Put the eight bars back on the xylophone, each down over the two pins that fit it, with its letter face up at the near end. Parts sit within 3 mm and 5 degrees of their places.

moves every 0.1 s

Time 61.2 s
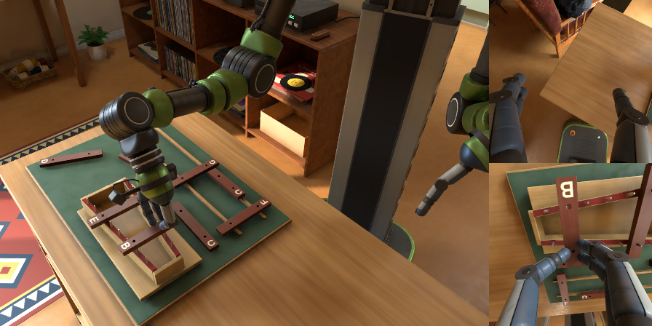C541 R455655392498600502436497577009t500491644i512517647m488517647e502611469 L591625363475581447409500542126t500575645i512426647m488426647e635631453

R503499498
R503499498
R502501499
R501503500
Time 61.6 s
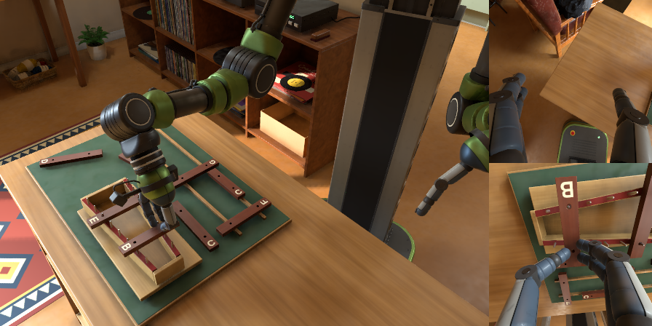C541 R456655391498600503437497577009t500491644i512517647m488517647e502611469 L591625363475581447409500542126t500575645i512426647m488426647e635631453

R501505501
R501505501
R501506501
R501506501
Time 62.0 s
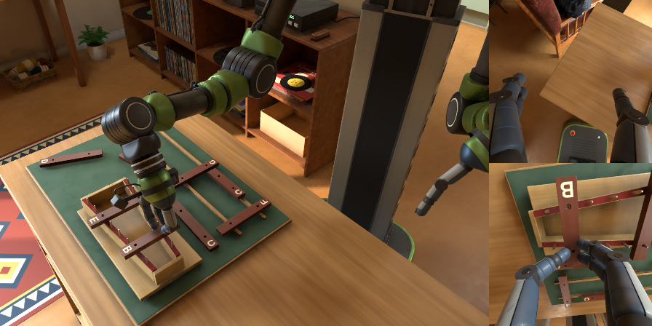C541 R456658391498600503437497577009t500491644i512517648m488517647e502611469 L591625363475581447409500542126t500575645i512426647m488426647e635631453

R501506501
R501506501
R500506501
R500506501
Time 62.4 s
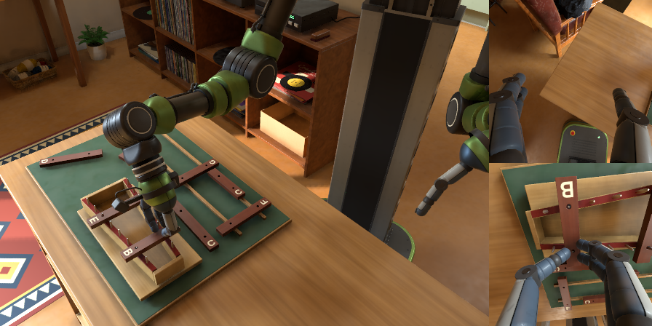C541 R456660391498600503437497577009t500491644i512517648m488517647e502611469 L591625363475581447409500542126t500575645i512426647m488426647e635631453

R501506501
hold
hold
hold
R500499501t500524486i500476489m500477489
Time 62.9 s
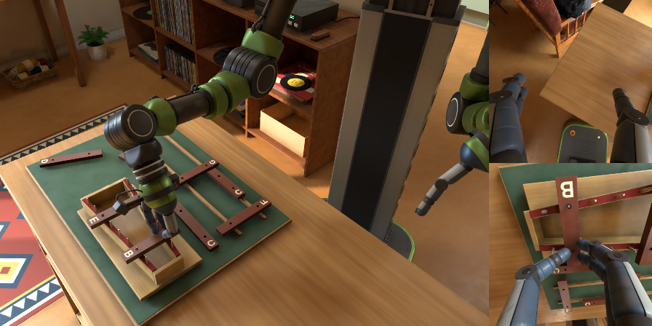C541 R456661391498600502437497577009t500491644i512517647m488517647e502611469 L591624364475581447409500542126t500575645i512426647m488426647e635631453

R500497501t500511494i500486494m500486494
R500490501t500495500i500497498m500497498
R502482501499500500500t500489502i500502499m500502499
R512477506493498503500t500488502
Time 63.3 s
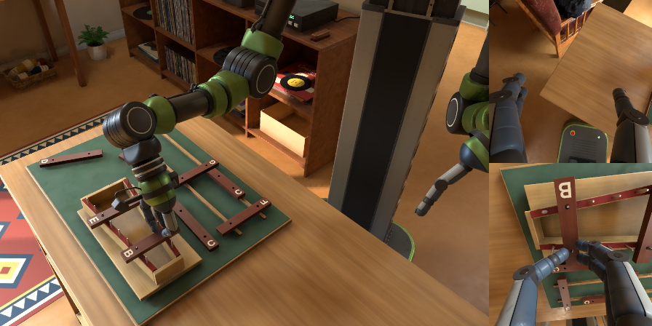C541 R456659391498600502437497577011t500487644i512515646m488515646e502611469 L591625363475581447409500542126t500575645i512426647m488426647e635631453

R524478513486497506500t500492502
R539487522480496508500
R549497529479497509500t500501500
R555509533484498506500t500501500
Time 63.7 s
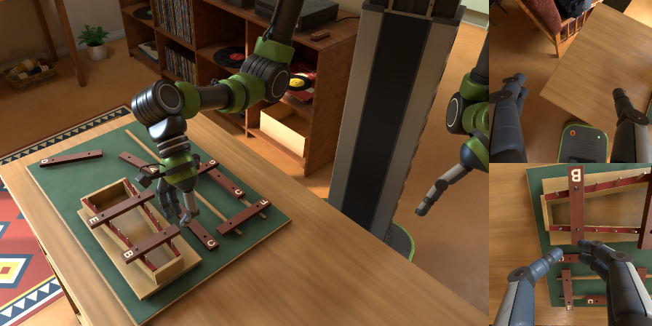C541 R466654396489598484434505575022t500480646i512519646m488519646e514622482 L591625363475581447409500542126t500575645i512426647m488426647e635631453

R555517533492500502500
R552523531503501496500
R548526528512502491500
R540525523517502489500
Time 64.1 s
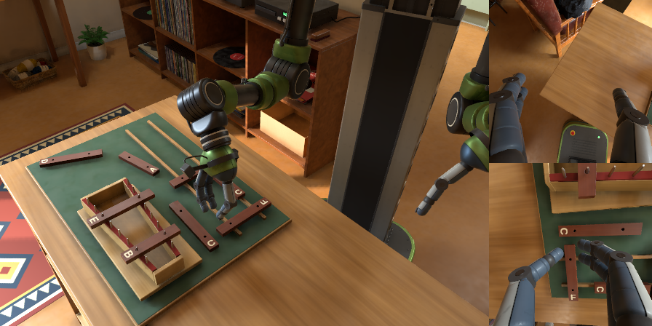C541 R484661406491598482434508575021t500481646i512519647m488519646e528629496 L591624364475581447409500542126t500575645i512426647m488426647e635631453

R531523518518501489500
R519516512513500492500
R509509506
R504504503503500498500
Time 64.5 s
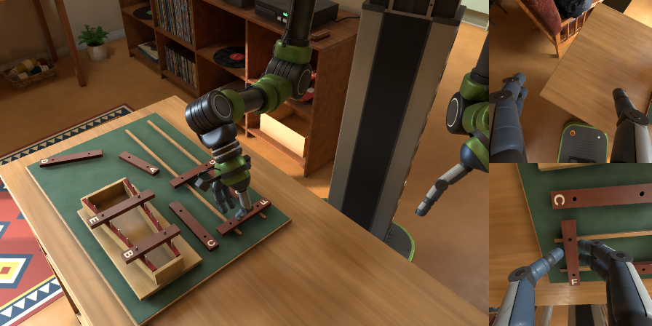C541 R492667411501600498436502577021t500481646i512519647m488519646e528629496 L591625363475581447409500542126t500575645i512426647m488426647e635631453

hold
hold
hold
R500504501
